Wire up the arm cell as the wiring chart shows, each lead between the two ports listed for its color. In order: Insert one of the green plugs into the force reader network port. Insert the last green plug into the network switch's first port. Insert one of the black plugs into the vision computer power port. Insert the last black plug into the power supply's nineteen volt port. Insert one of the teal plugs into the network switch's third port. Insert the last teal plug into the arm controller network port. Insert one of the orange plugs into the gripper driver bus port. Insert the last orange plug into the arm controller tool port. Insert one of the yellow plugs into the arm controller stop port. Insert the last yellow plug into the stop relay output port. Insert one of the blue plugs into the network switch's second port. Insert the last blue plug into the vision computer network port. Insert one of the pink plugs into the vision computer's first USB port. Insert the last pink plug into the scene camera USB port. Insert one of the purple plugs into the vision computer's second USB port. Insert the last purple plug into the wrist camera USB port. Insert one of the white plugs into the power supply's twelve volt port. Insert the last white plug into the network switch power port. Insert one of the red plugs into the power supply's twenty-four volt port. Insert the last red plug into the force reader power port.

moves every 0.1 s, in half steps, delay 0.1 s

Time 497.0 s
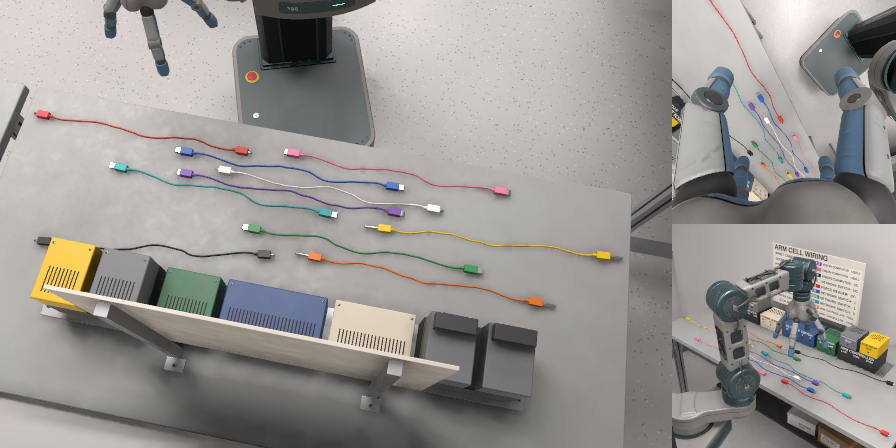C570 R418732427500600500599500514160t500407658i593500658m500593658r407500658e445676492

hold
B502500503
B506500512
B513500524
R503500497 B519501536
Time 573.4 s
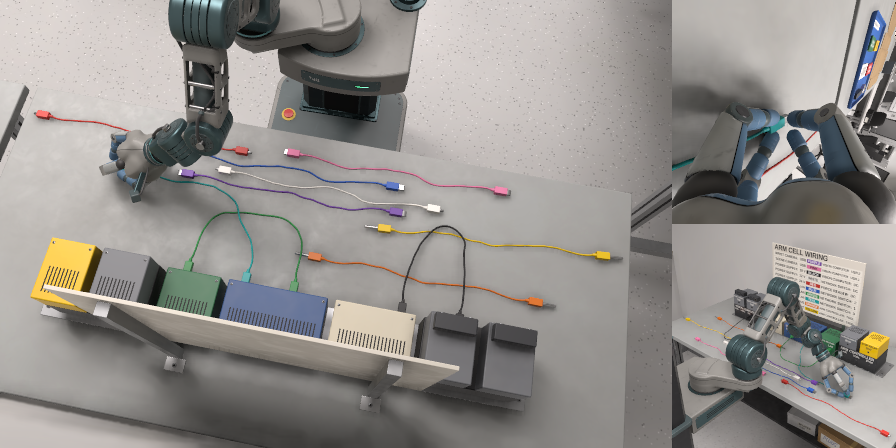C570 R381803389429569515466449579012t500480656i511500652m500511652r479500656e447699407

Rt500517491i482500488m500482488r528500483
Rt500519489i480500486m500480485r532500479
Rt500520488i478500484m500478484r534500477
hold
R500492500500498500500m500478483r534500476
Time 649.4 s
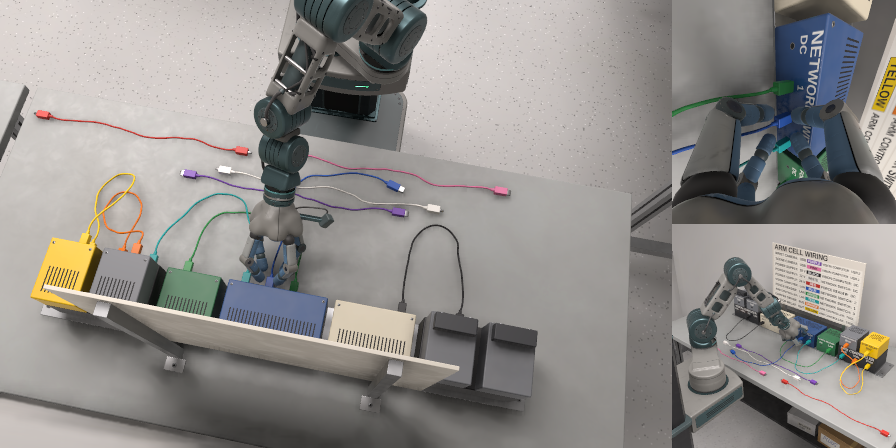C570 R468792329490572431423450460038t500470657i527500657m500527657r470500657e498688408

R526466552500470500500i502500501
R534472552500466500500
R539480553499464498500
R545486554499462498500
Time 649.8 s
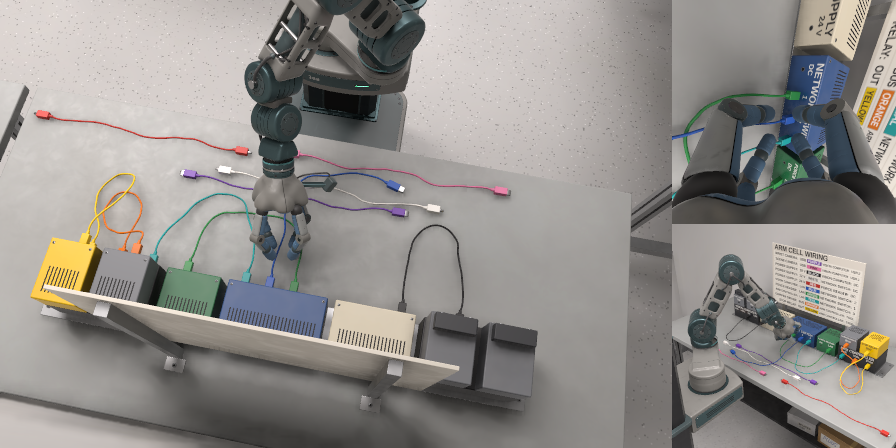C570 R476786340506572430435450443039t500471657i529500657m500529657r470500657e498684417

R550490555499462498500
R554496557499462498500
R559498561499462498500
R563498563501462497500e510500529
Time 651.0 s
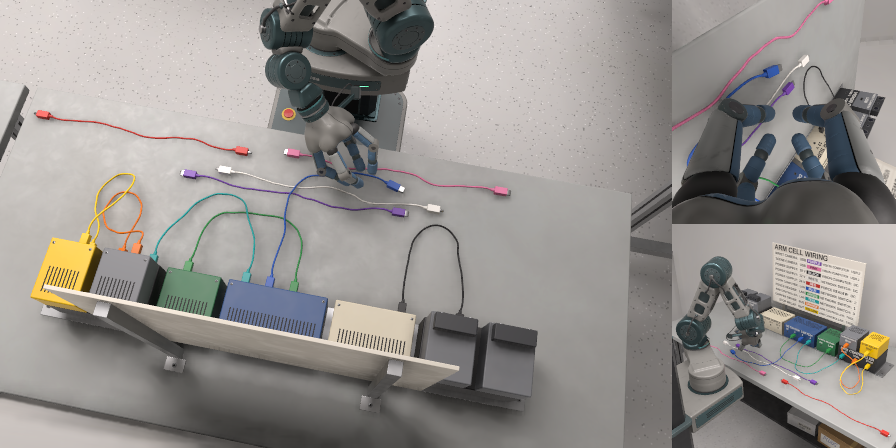C570 R515787380556570456495449414039t500471657i529500657m500529657r470500657e502683433

R545532527502470499500
R538536513502476499500
R531534503502482499500
R518522497
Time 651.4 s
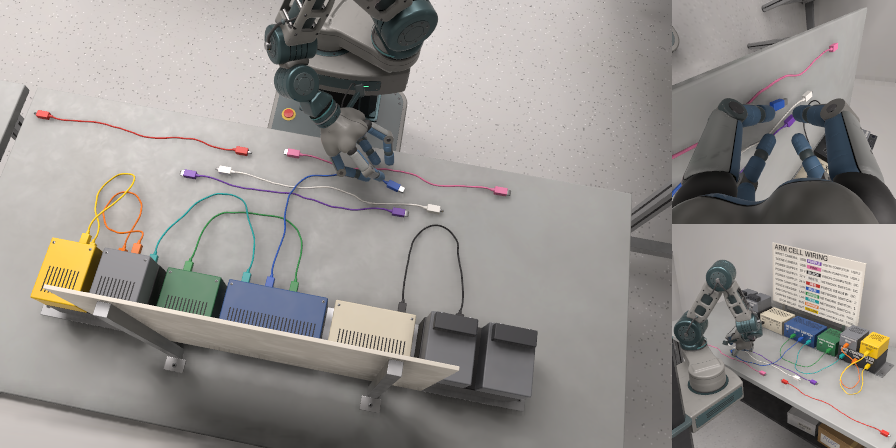C570 R524795384564569467511449414039t500471657i529500657m500529657r470500657e498687428

hold
hold
hold
R509504496
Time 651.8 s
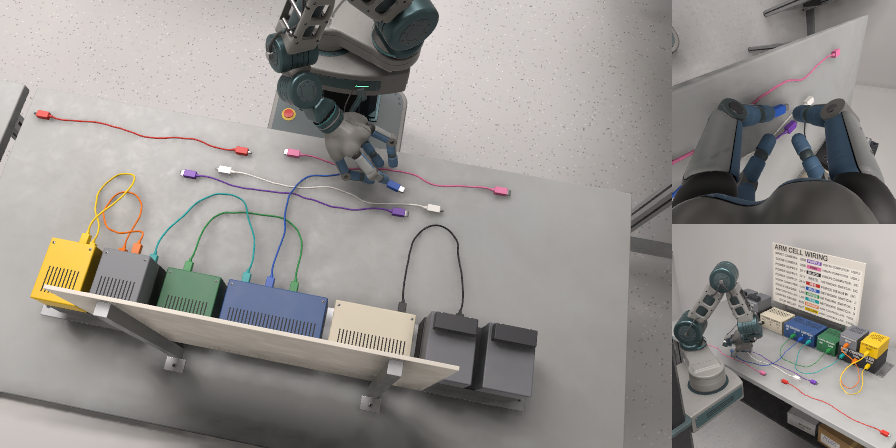C570 R524796384564569468511450414039t500471657i529500657m500529657r470500657e498688428

R519508492498500501500
R525514487
R530520487
R525522487
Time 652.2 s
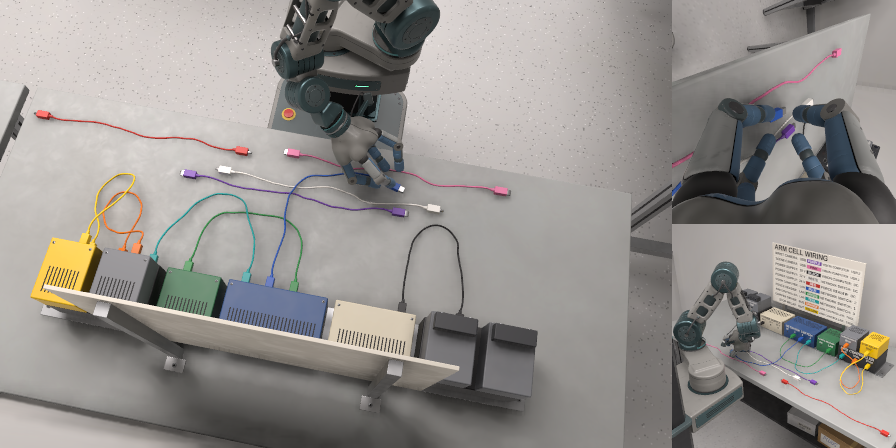C570 R529799382564569467512449415039t500471657i529500657m500529657r470500657e498690425

R520520491
R511518495
R506514498
R502508499
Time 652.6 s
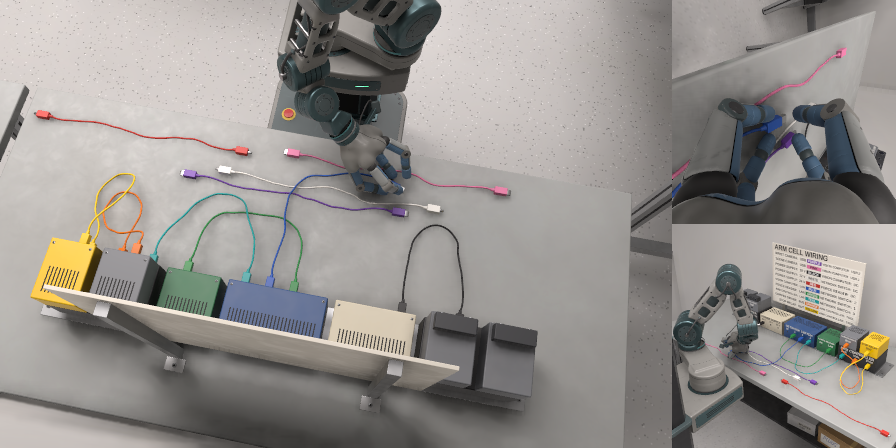C570 R532802380564569467512449415038t500471657i529500657m500529657r471500657e497692421

hold
hold
Rt500503501i495500500m500496501r503500501
hold
Rt500504500i495500500m500495500r504500500
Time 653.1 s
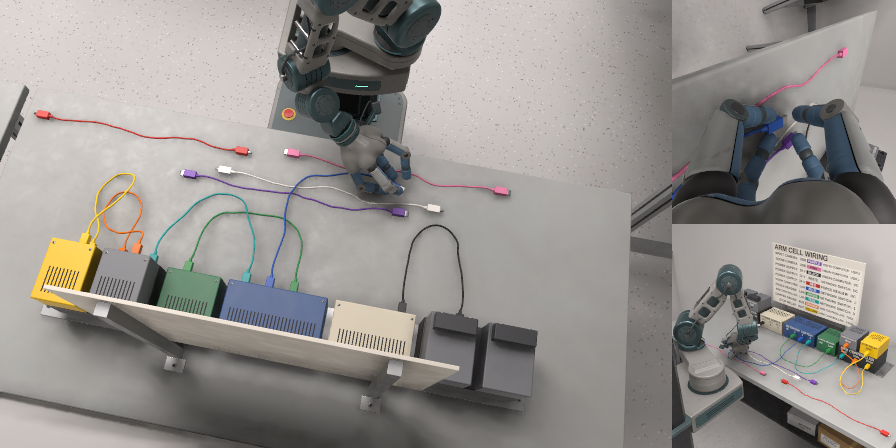C570 R532803380564570467512449415033t500475657i526500658m500526658r474500657e497692421

Rt500505500i495500500m500494500r504500500
Rt500504499i494500498m500493498r506500498
Rt500510495i484500492m500484492r516500493
Rt500513493i480500489m500480489r521500489
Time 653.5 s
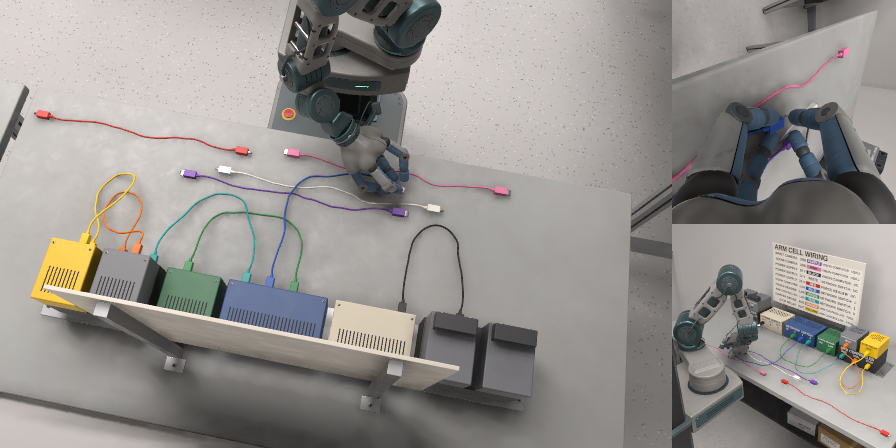C570 R532803380564570467512449415020t500479657i518500655m500518656r478500657e496693421

Rt500511494i486500492m500486492r518500491
Rt500511495i492500496m500491496r519500491
Rt500511495i492500496m500492496r519500490
Rt500512495r520500490
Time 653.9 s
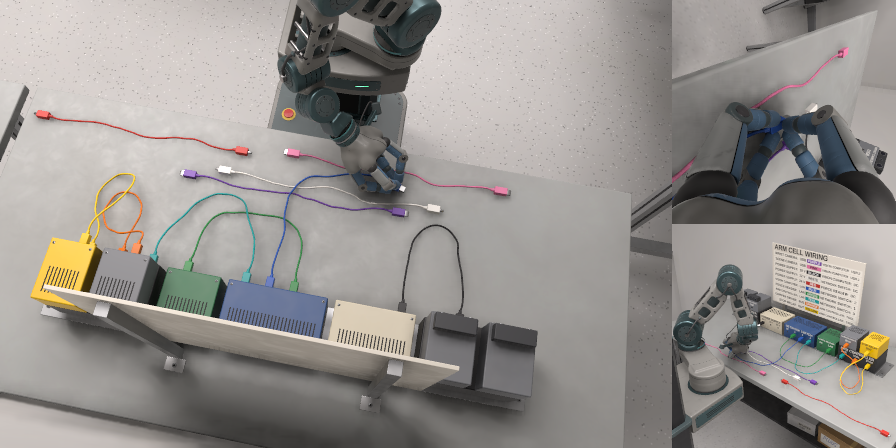C570 R532803380564569467512449415011t500480656i510500652m500510652r479500656e496693421

R500496500t500514493i489500493m500488493r523500487
R501484497500504500500t500516492i486500491m500486491r526500485
R502468496500512500500m500485490r527500484e532480532
R506458491500520500500t500517491i485500490m500485490e548474545
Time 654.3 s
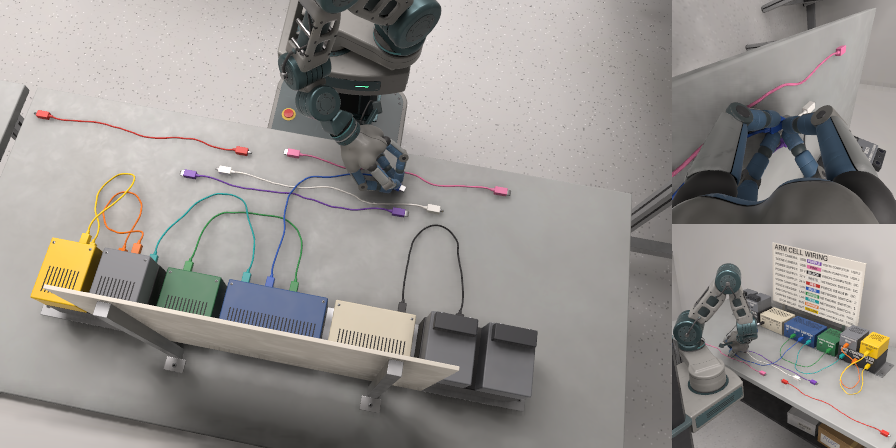C570 R532799379563570465508449414010t500480656i510500651m500509652r480500656e500690424

R509454484500526500500i484500490m500484489r528500483e552470544
R512456468500532500500t500518491r529500483e557472541
R515460458498536501500t500519489i482500487m500482487r531500480e559478539
R521468449498536501500t500521487i479500484m500478484r534500477e558484531
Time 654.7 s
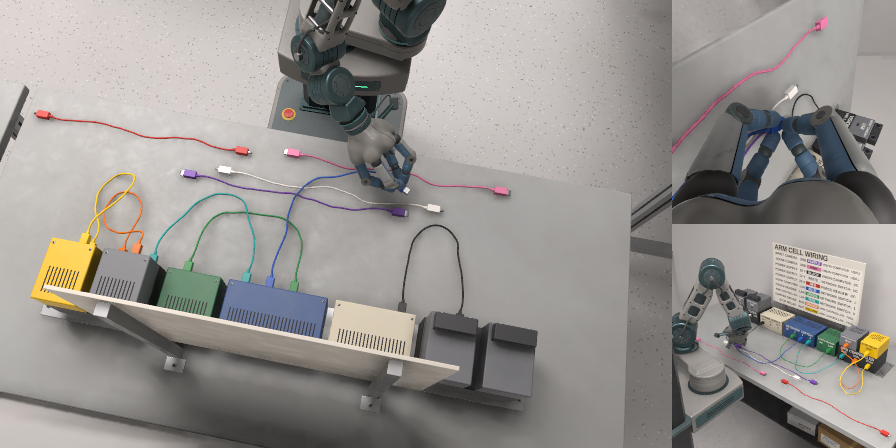C570 R535790373552570452489449415009t500481656i509500651m500509651r480500656e512684433

R522476441498536501500t500523486i477500482m500476482r536500475e553492524
R525484431499538503500t500522487i477500483m500477482e554494511
R529488426499538503500e554492501
R530492421499538503500
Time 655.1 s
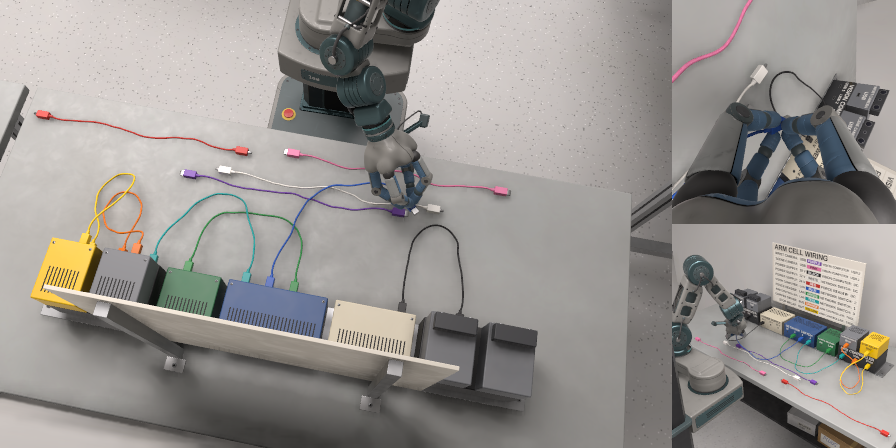C570 R540786358537571440467449421008t500481655i509500651m500508651r480500656e524683436

R531498418498538501500
R531502418498538501500
R530508421499538503500
R528514425498538504500
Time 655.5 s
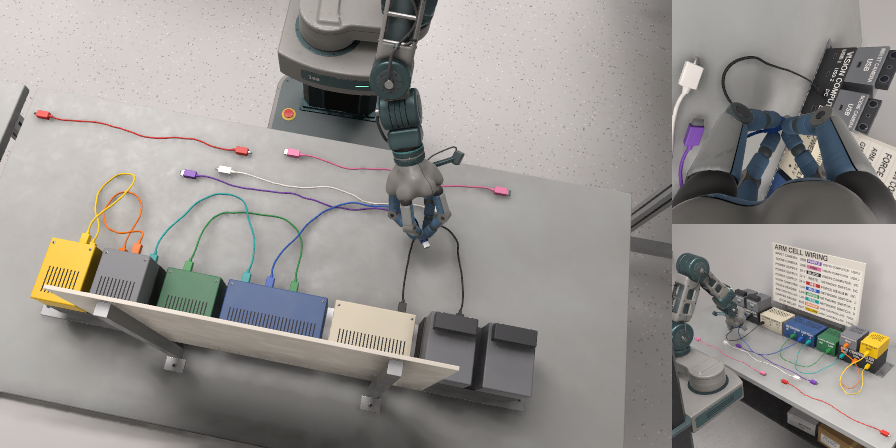C570 R546787341518571432446449433008t500481655i509500651m500508651r480500656e534684430

R526518429499538503500
R524520430499538503500
R519524433499538503500
R514524437499536503500
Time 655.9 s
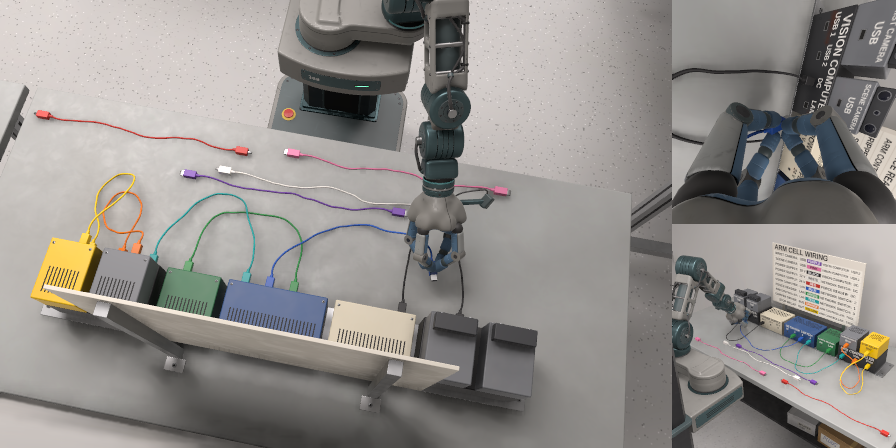C570 R551791325498571430431448450008t500481655i509500651m500508651r480500656e546691420

R507522439499532503500
R501518446499524503500
R497514453499518503500
R495510472r537501474
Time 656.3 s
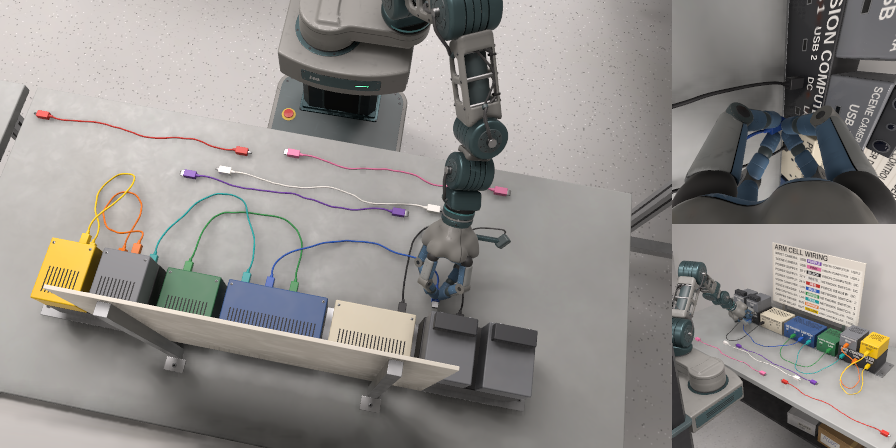C570 R551794314484571431423448464008t500481655i509500651m500508651r480500656e552700410

R496504491500504500500
hold
R498500501
hold
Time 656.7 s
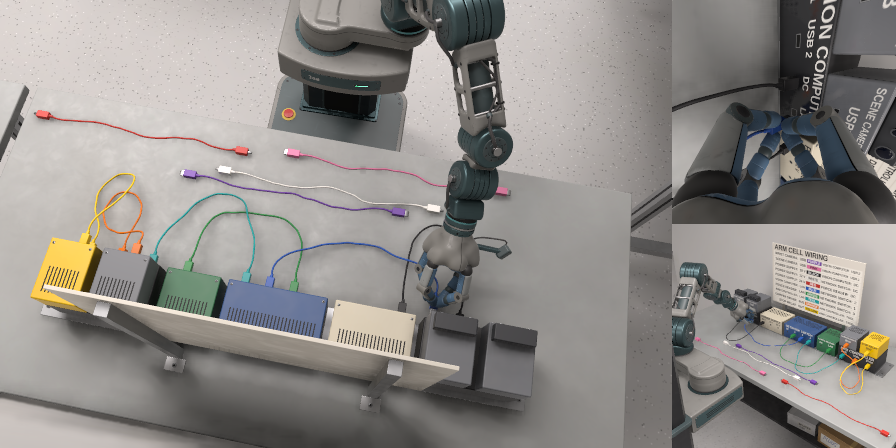C570 R551795312483571432422448465008t500481655i509500651m500508651r480500656e553701409

hold
hold
R502502496502500503500
R506502491505498504500
R505502489
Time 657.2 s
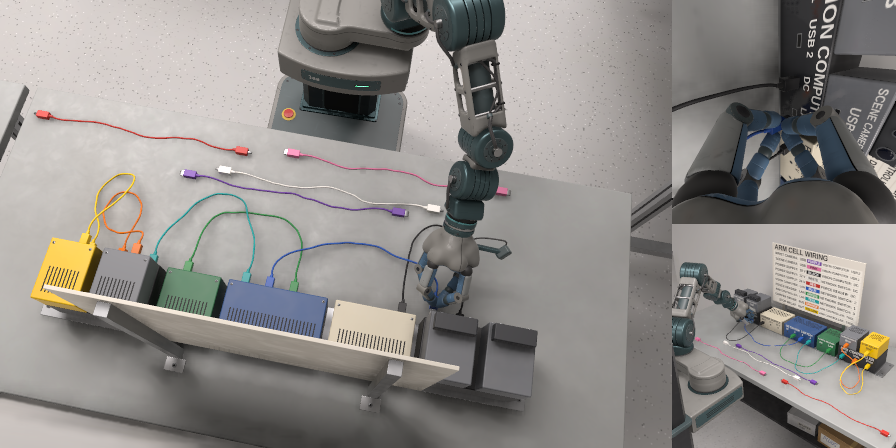C570 R551795312482571432423447464008t500481655i509500651m500508651r480500656e553701408

R500500490500500500500
R499498491t500521488r537501473
R499498491r537501473
R498500490r537501473
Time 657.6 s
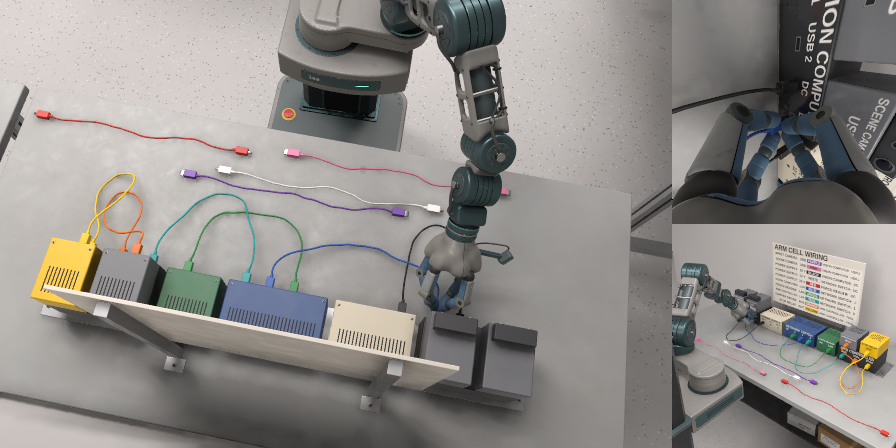C570 R551795310482572433423447464008t500481655i509500651m500508651r480500656e553702407

R498500490r537501473
R499500491r537501473
R497500492r537501473
Rr537501473
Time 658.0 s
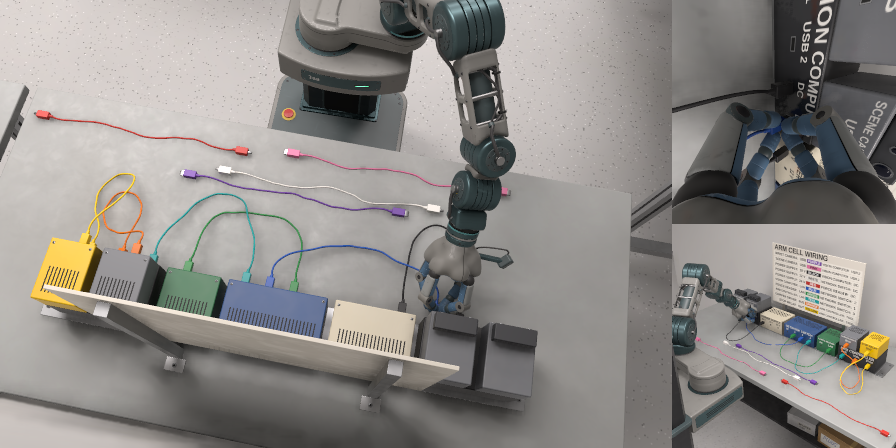C570 R551795308482572433423447464008t500481655i509500651m500508651r480500656e553703405

Rr537501473
Rr537502473
Rr537502473
Rr537502473
R498500489r537502473
R497500485r537502473
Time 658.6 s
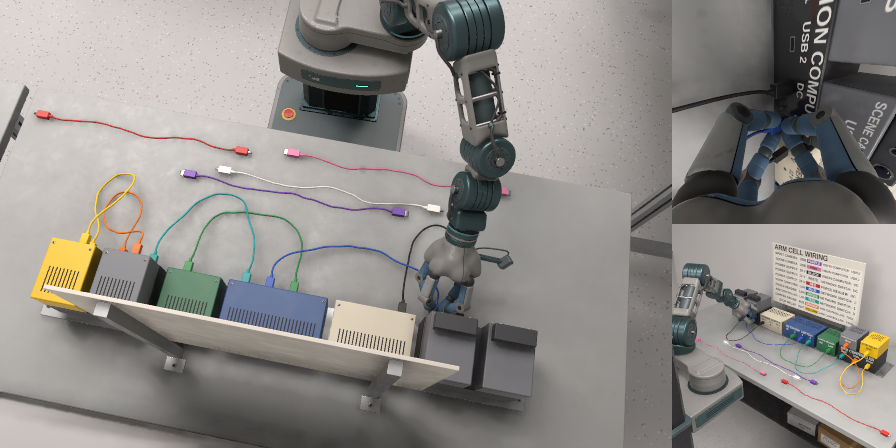C570 R551795308482572433423447463008t500481655i509500651m500508651r480500656e553703405

R495500482r537502473
R495500482r537502473
R494500477r537502473e497512492
R493500476r537502473
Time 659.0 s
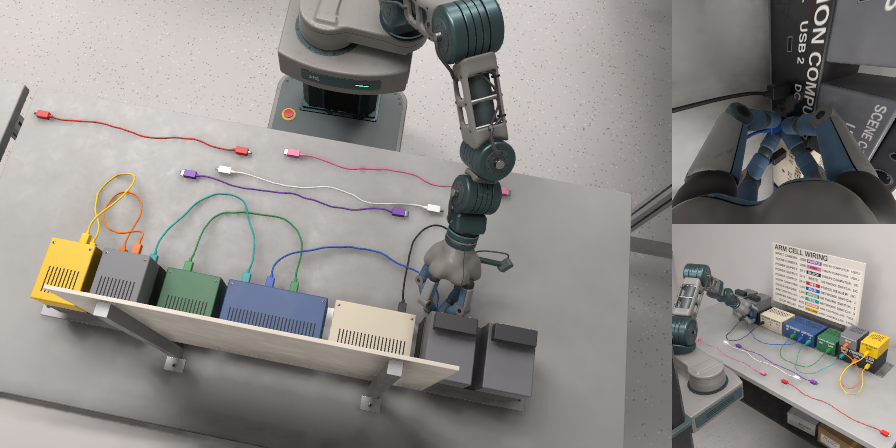C570 R551796306482573434424447463008t500481655i509500651m500508651r480500656e553704404

R495502482r537502473
Rt500520489r537502473
R498500489r537502473
R498498497t500523486r536500475
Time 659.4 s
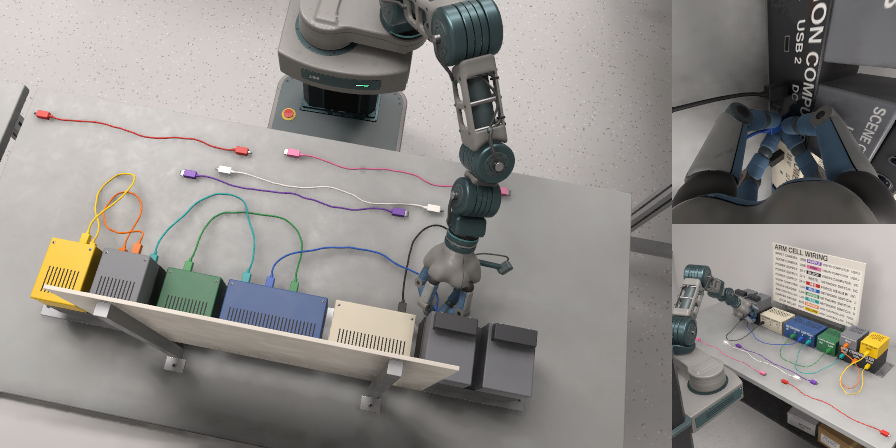C570 R551796305482573434424447463008t500481655i509500651m500508651r480500656e553704404

R498498501
R498500504
R498500504
hold
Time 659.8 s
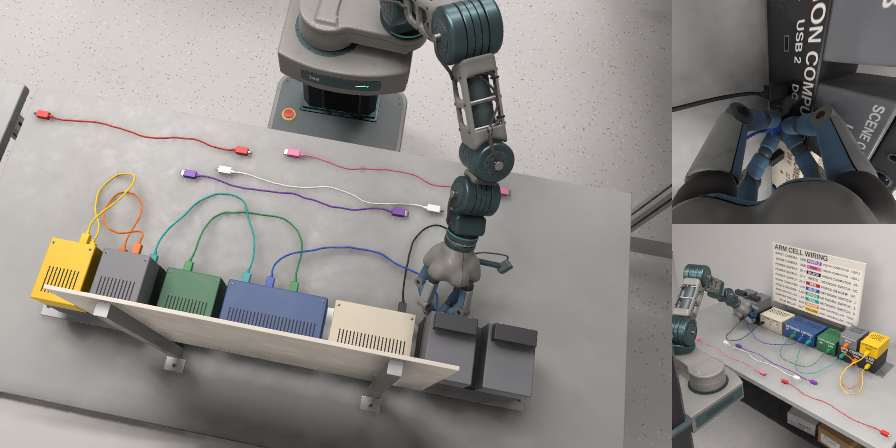C570 R551795306482572433423447464008t500481655i509500651m500508651r480500656e553704404

hold
R498500501t500512494i488500492m500488492r520500489
R497500499t500499500i499500500m500501500r501500500
Rt500498500i502500500m500502500r498500500
Rt500497500i504500500m500503500r496500500
R499502503t500494500i510500502m500510502r494500500
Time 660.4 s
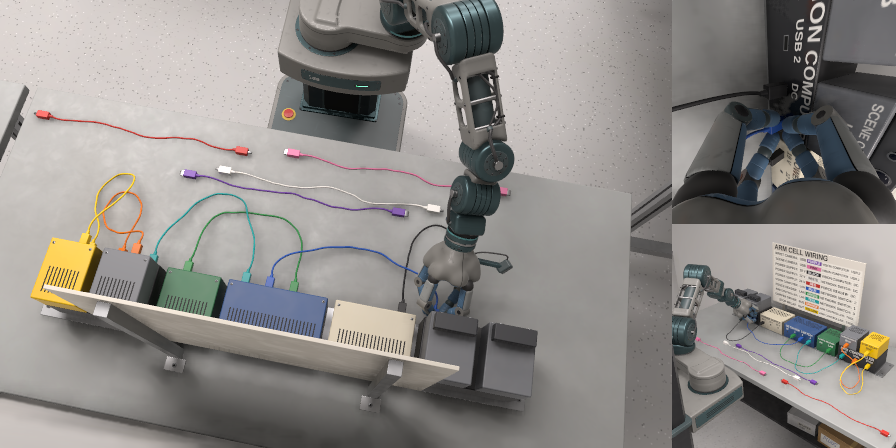C570 R551795306482572433423447464013t500478656i511500651m500511652r477500657e553704404

R500500507t500492501i513500504m500513504r493500500
R502500510t500491502i515500506m500514505
R504496517500498500500t500497502i515500506m500514505r498500501
R504486524500492500500t500500501i514500505m500513505
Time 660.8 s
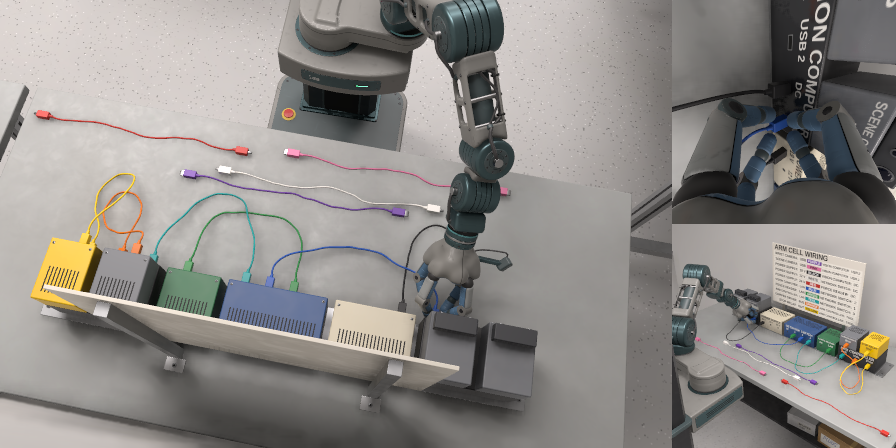C570 R551796308482572433423447464034t500469657i522500655m500523655r470500657e553703406

R506474533500484500500m500507502
R510468542500476500500i501500500m500501500
R514468549500470500500i497500499
R515474550502466499500
